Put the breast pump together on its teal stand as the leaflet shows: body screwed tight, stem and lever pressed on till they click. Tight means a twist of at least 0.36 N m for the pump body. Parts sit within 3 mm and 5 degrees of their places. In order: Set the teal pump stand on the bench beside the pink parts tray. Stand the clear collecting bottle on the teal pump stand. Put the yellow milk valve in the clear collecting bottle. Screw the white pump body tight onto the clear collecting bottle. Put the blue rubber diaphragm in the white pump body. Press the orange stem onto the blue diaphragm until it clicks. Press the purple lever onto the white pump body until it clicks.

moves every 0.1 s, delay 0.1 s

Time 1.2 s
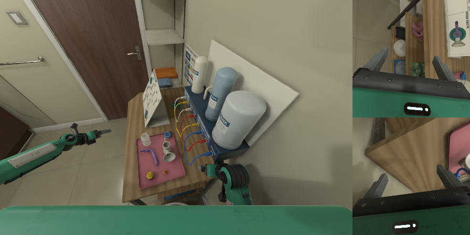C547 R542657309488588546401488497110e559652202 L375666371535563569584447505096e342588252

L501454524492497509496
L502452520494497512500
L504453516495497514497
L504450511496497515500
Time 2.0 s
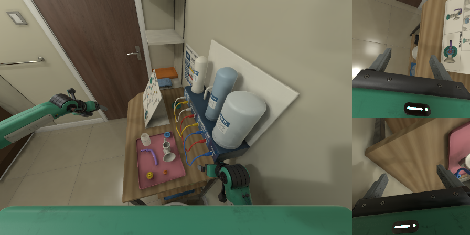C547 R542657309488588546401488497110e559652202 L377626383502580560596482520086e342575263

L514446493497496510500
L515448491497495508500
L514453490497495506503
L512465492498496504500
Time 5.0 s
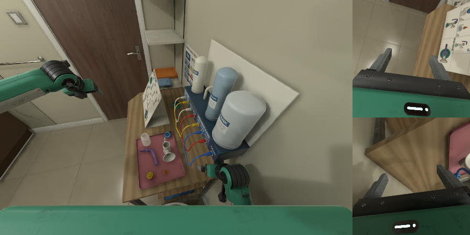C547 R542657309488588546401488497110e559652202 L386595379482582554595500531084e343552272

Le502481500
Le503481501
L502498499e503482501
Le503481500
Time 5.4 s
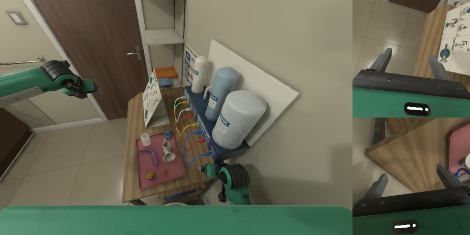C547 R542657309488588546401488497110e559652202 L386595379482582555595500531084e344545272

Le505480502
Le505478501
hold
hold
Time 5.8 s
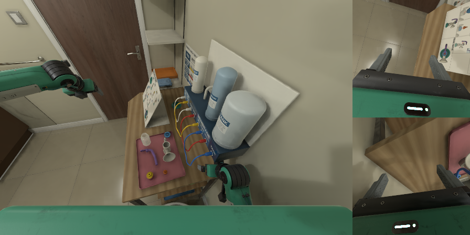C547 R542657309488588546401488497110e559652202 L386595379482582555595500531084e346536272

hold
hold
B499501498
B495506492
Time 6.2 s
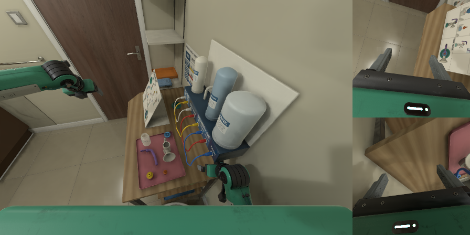C547 R542657309488588546401488497110e559652202 L386595379482582554595500531084e346535272

B490514484
B484522474
B479529465
B474536457
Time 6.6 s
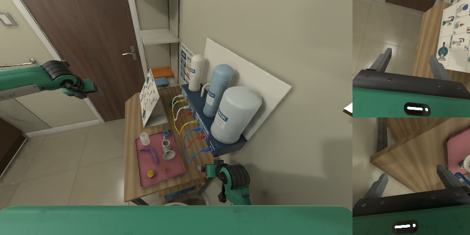C547 R542657308488588546401488497110e560652203 L386595378482582554595500531084e346535270

B470541450
B466547443
B464551439
B462555435
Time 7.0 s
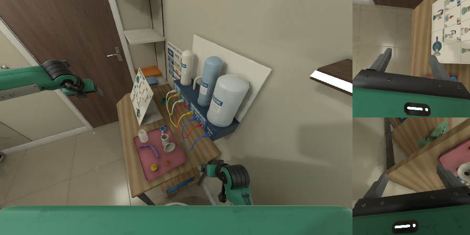C547 R542657309488588546401488497110e561652205 L386595379482582554595500531084e347535270

B460557432
B459559430
B460559431
B462556433
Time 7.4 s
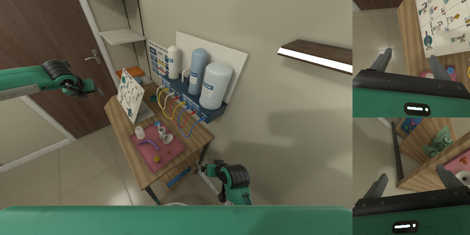C547 R542657309488588546401488497110e562652206 L386595379482582554595500531084e347535270

B463553436
L503499501500500501500 B464551439
B467546445
B471541451
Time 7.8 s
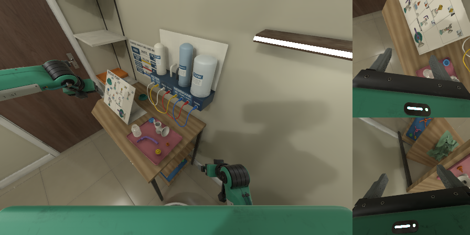C547 R542657309488588546401488497110e562652205 L386595379482582554595500531084e347535271

B476534460
B481526468
B486519476
B491511486
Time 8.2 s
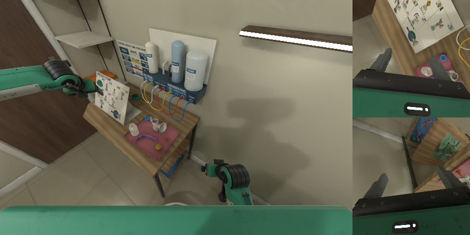C547 R543657309488588546401488497110e561652204 L387595379482582555595500531084e347535272

hold
hold
hold
L500499499
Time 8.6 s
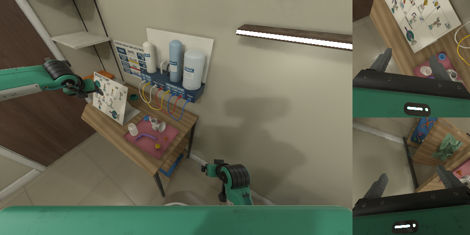C547 R542657309488588546401488497110e559652202 L386595379482582554595500531084e346535272

hold
hold
hold
hold
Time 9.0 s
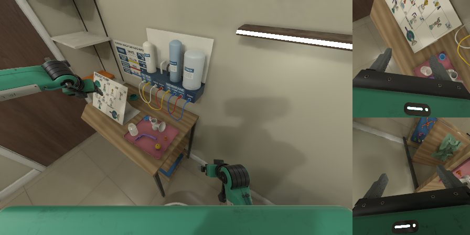C547 R542657309488588546401488497110e559652202 L386595379482582555595500531084e346535272

hold
B500503498
B499508494
B498514490
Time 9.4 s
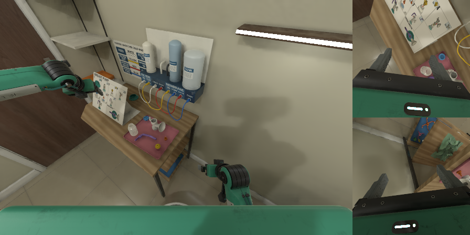C547 R542657309488588546401488497110e559652202 L386595379482582555595500531084e346535271

B498519487
B498524484
B498529481
B497534477
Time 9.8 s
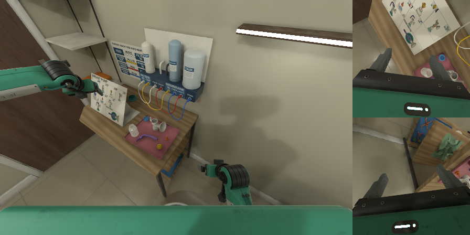C547 R542657309488588546401488497110e560652202 L386595379482582555595500531084e347535271

B497537474
B497542470
B497547468
B496552464
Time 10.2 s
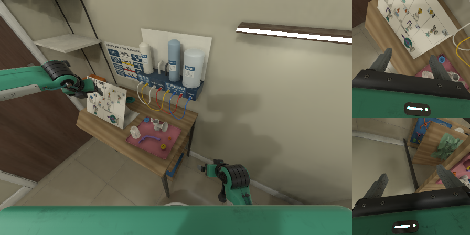C547 R542657309488588546401488497110e561652203 L386595379482582555595500531084e347535270

B496554462
B496558460
B496562458
B496565455
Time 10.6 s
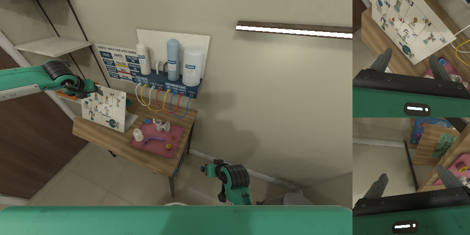C547 R542657309488588546401488497110e562652203 L386595379482582555595500531084e348535270

B496567453
B496568453
B496571452
B496573450
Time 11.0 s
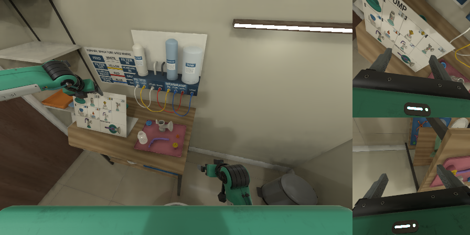C547 R542657309488588546401488497110e563652203 L386595379482582555595500531084e349535270

B496574448
B496574448
B496575448
B496576448
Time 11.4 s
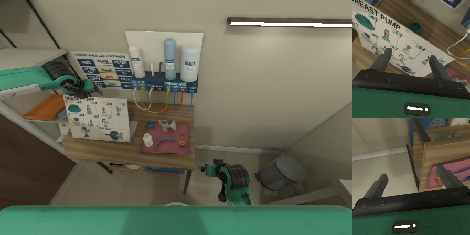C547 R542657309488588546401488497110e563652204 L386595379482582555595500531084e349535270

B496576448
B495574449
B495574449
B496573450
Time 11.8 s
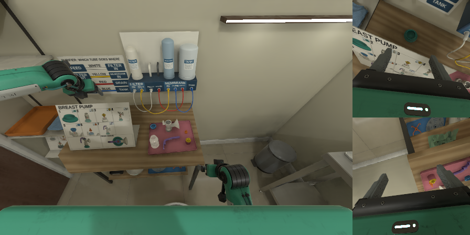C547 R542657309488588546401488497110e564652204 L386595379482582554595500531084e349535270

B496570452
B496567453
B496565454
B496562457
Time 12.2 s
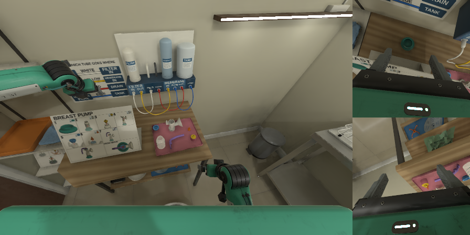C547 R542657309488588546401488497110e563652203 L386595379482582555595500531084e349535270

B496561458
B496557461
B497552464
B497549466
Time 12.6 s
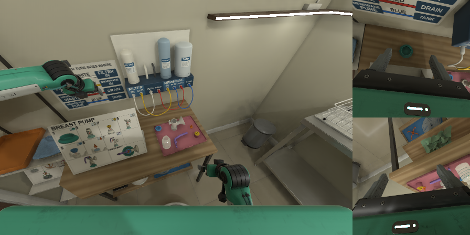C547 R542657309488588546401489497110e563652203 L386595379482582555595500531084e349535271

B497546468
B497540472
B497536475
B497531479
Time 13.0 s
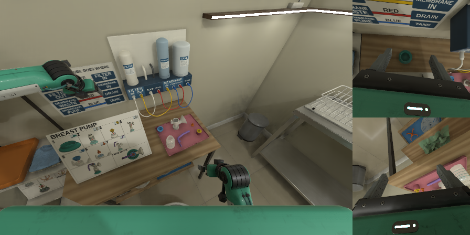C547 R542657309488588546401488497110e562652202 L386595379482582554595500531084e348535271

B497527482
B498522485
B499516488
B499511492
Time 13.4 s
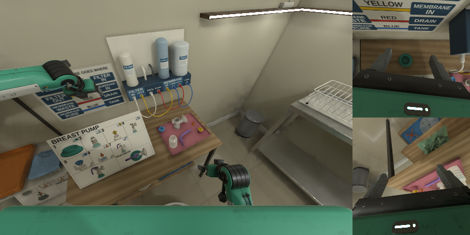C547 R542657309488588546401488497110e561652202 L386595379482582555595500531084e347535271

B499506496
hold
hold
hold
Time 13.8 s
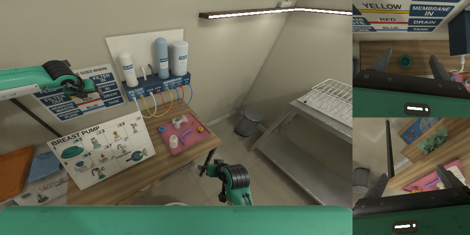C547 R542657309488588546401488497110e559652202 L386595379482582555595500531084e346535272

L500499499
hold
hold
hold
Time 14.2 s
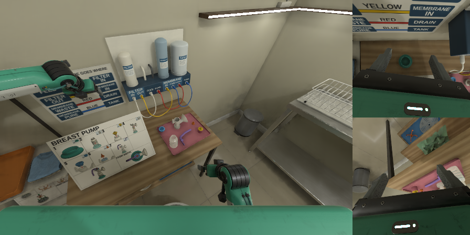C547 R542657309488588546401488497110e559652202 L386595379482582554595500531084e346535272

hold
L501508500499501501500e500506504
L500518500496503502500e500512507
L500524499492506503500e502513511
L501524498489509504500e504510513
